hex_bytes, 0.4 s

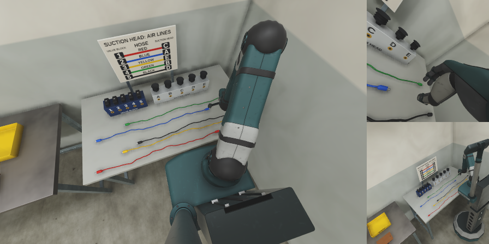R 248 748 560, 15 97 21, 13 -23 96, 34, tips 15 22 125, 24 71 125, 6 71 125. Base. Head -15 62. Camera 928, 0 88 47, 100 0 0

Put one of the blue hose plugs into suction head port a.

9C4780BD877B7E7726A43800800800800800800800800800800800800800800
